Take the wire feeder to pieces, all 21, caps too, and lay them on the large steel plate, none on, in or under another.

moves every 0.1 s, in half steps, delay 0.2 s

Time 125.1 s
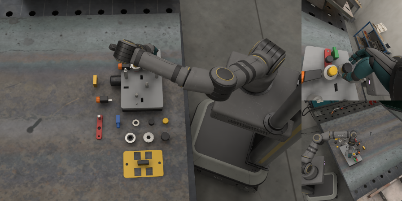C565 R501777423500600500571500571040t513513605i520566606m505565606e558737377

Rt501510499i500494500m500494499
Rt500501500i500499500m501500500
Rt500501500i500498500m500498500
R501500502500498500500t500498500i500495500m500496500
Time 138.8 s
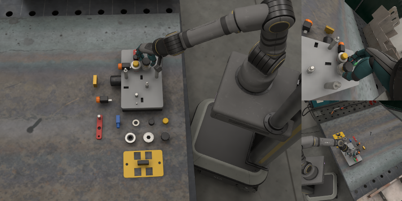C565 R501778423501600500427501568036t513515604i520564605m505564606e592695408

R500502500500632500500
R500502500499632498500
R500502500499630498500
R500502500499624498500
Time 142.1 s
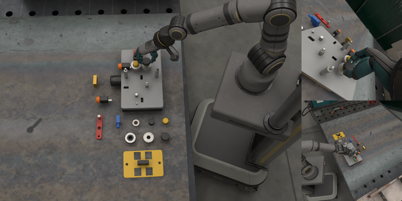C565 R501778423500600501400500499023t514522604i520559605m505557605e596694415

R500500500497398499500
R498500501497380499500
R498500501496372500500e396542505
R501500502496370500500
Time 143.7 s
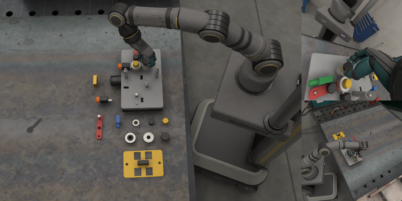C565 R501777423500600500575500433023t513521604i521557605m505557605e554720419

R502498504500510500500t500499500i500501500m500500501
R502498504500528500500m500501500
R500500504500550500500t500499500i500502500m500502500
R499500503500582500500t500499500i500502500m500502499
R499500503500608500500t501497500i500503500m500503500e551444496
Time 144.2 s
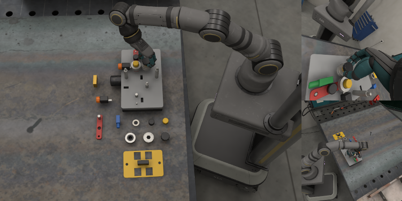C565 R501777423500600500570500428027t512518604i521558606m505558606e554719419

R501498502500626500500t500496500i500504500m500505499
R501496502500630500500m500504500
R501496502500630500500m500502500
R501498502500630500500
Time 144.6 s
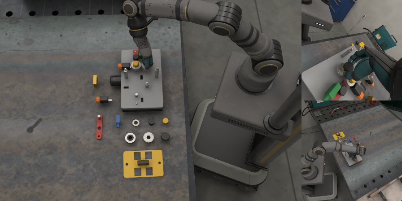C565 R500778423500600500516500401032t513516604i521561606m505562606e563710419

R502498499500630500500
R503500501501628502500
R501500502501616502500
R501500502501604502500
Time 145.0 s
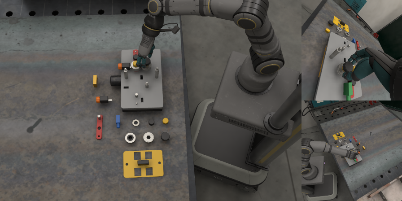C565 R501777423501600500438501422036t512515604i521563606m505564606e579699416

R499498503500592500500
R498498501501580502500
R497498499501570502500
R497498499501564502500
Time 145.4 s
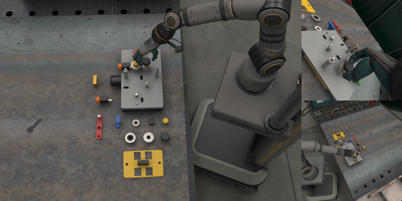C565 R501778423501600500402501480036t512515604i521563606m505564606e593694415

R497498499500564500500
R498498501500570500500
R497498504500578500500
R495498504503586501500
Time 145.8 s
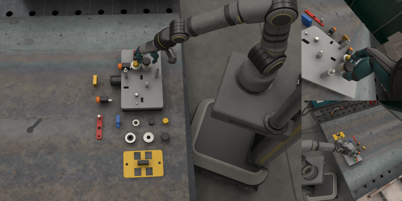C565 R501778423501600499402501522036t512515604i521563606m505564606e596694414

R495498504503600501500e458514449
R497498504503616501500
R499498503501628502500
R501500502500632500500
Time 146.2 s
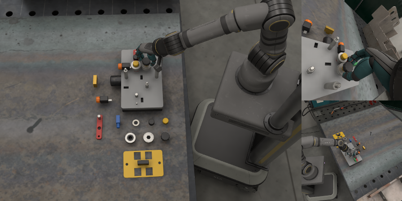C565 R501777423501600500427501568036t512515604i521563606m505564606e592695409

R500502500500632500500
R500502500499630498500
R500502500499630498500
R500502500499626498500
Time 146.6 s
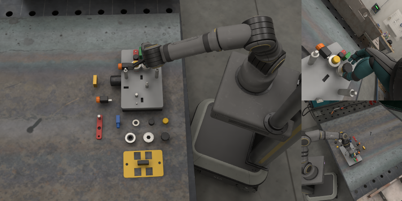C565 R501777423499600500499500600036t512515604i521563606m505564606e578703396

R500502500499588498500
R501502502499544498500
hold
hold
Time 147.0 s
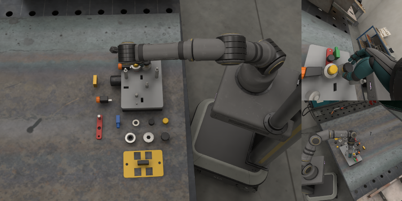C565 R500777423500600501568499574036t512515604i521563606m505564606e562716394

R501500502498500501500
hold
hold
R501498502500496500500t500503500i499497500m500497500
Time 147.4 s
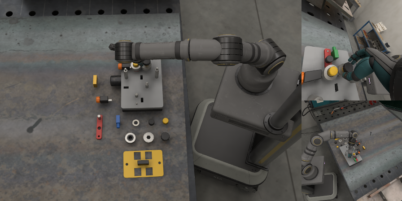C565 R501777423500600500572500570036t512515604i521563606m505564606e560717394

R501498502500494500500t500505500i499494500m500494500
R501498502500490500500t500505500
R501498502500486500500t500505500i500494500m500494500
R501500502500472500500t500499500i500494500m500494500
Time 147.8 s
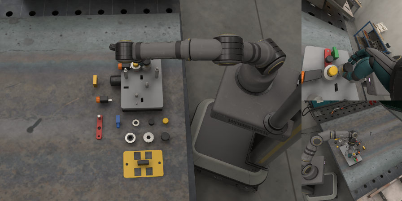C565 R501777423500600500570500571032t513517604i520561606m505561606e561716394

R499500503500456500500i500499500m500497500
R499500503500424500500t500508498i500496498m500497498
R498498501500394500500t501518496i499493498m500494497
R500498500500376500500t502524493i499489497m500491496
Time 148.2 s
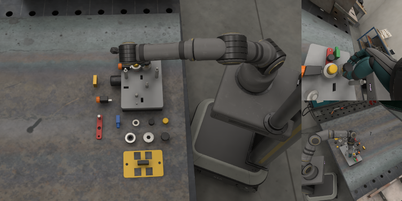C565 R501777423500600500558500581027t513516605i520557606m505556606e564714393

R501498502500370500500
R501498502500370500500i498489496m499490496
R501498502498370501500
R501498502498372501500
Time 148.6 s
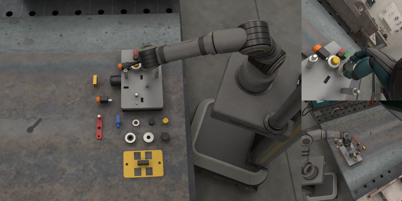C565 R501777423500600500491500600023t513520604i520556605m506556605e579702397

R503500501498376501500t500521494i499488497
R501498502500396500500
R501498502500418500500
R502500504500434500500
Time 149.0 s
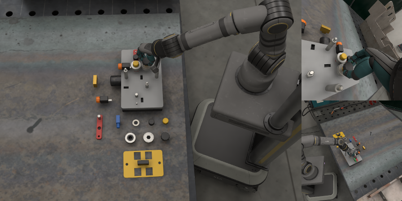C565 R501777423500600500421501561023t514521604i520557605m504556605e593695410

R502500504498438501500
R502500504498438501500
R502500504499438498500
R502500504499436498500
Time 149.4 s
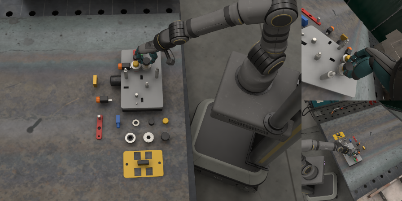C565 R501777423500600500401500517023t514521604i521557606m504557605e596694414

R499500503497434499500
R499500503497418499500t499519494i497486496m501488496
R499498503497396499500
R499498503497378499500e409532504
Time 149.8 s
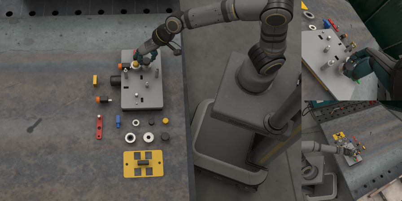C565 R501777423501600501403501477023t514522604i521557606m504557605e593694415

R499500503496372500500
R499500503496370500500
R500500504497370499500
R500500504499368498500
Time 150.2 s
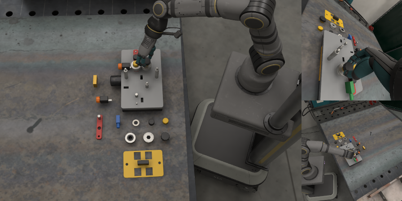C565 R501777423500600501441501419023t513521604i520557606m506557605e579699416

R500500504499368498500e415572512
R500500504499370498500
R500500504499372498500
R500500504499404498500
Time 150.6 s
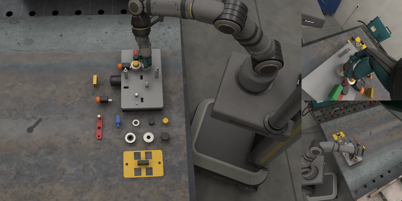C565 R501777423499600501520501402023t513520604i520556606m506557605e563710419

R500500504499448498500
R499500503499482498500
hold
hold
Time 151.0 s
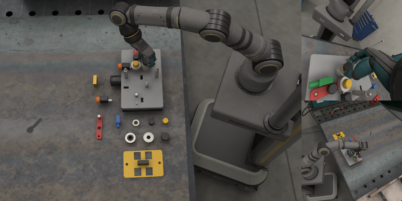C565 R501777423499600500573500432023t512521604i520556606m506557606e554719419

R499500503500504500500t501519494i499489496m499490496
R500498504500512500500t500509498i499495498m500495498
R500498504500530500500t500499500i500501500m501500500
R499498503499552498500m500501500
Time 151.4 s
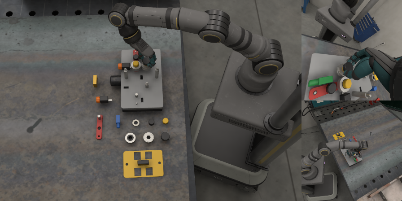C565 R501777423500600500575500433023t512520604i520556606m506557605e554720419

R501498502499582498500t501498500i499501500m500501500e533462500
R501500502500610500500t501498500i499502500m500502500
R501498502500626500500t501496500i499504500m500503500
R501498502498630501500t500495500i500506500m500505499
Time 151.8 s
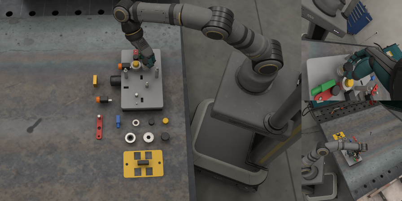C565 R501777423500600500553500415027t512519604i520559606m506559606e557716419

R499498503498630501500t500497500i500504500
R501498502500630500500t500499500m500502500
R501498502500630500500
R501498502500628500500
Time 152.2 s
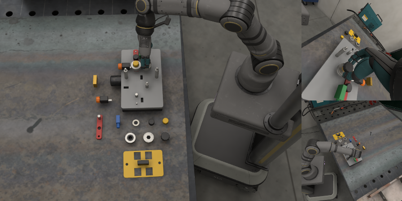C565 R501777423500600500475500403036t512514604i520564606m506563605e571704418

R502500504500618500500
R501500502500606500500
R501500502501592502500
R498498501501580502500
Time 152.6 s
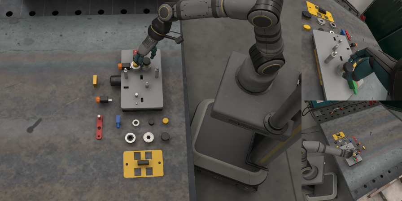C565 R501777423501600500413501451037t512515604i520564606m506564606e588696415

R497498499501568502500
R496498500501564502500
R496498502500564500500
R498498501500570500500
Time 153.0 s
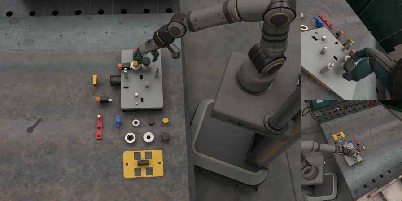C565 R501777423501600500400501502036t512515604i520564606m506564606e596694415

R497498504502578499500
R497498504503586501500
R497498504503600501500e459514446
R497498504501616502500
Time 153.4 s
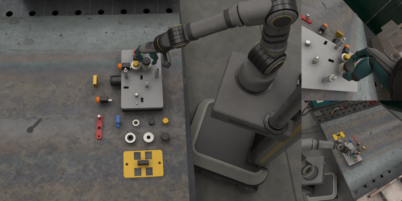C565 R501777423501600499410501544036t512515604i520564606m506564606e595694413

R498498501501628502500
R500500500502632499500
R500502500502632499500
R500502500500630500500
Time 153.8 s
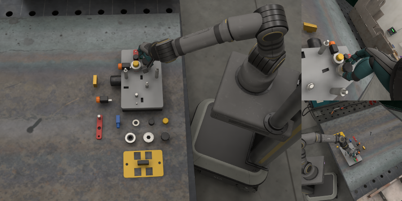C565 R501777423500600499459500591036t512515604i520564606m506564606e586698402

R500502500500630500500
R500502500497626499500
R501502502497588499500
R501502502497544499500
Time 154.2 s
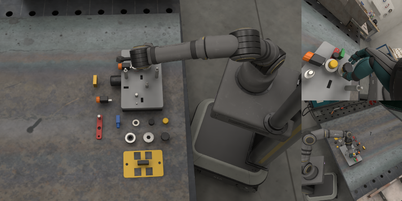C565 R501777423499600501539500592036t512515604i520564606m506564606e569710392

hold
hold
hold
hold
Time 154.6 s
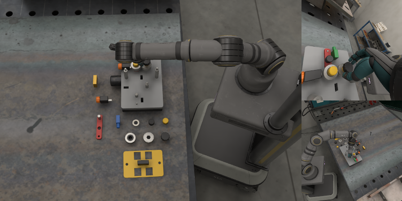C565 R501777423500600500572500570036t512515604i520564606m506564606e561717394

R499498503500496500500t500503500i500497500m500497500
R499498503500494500500t500505500i500494500m500494500
R501498502500490500500t500505500
R501498502500486500500t500504500i500494499m500494499
R501500502500474500500t500499500i500494499m500494499
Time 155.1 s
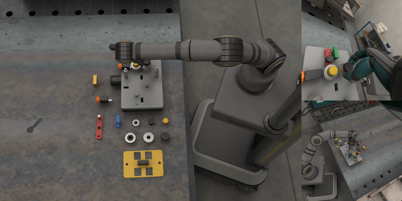C565 R501777423500600500570500571032t512517604i520562606m506561606e561717393

R501500502500456500500i500494500m500499500
R501498502500424500500t500508499i500497500m500496499
R500498500500394500500t501517496i499495498m499493497
R500498500500374500500t502524493i499492497m499490496
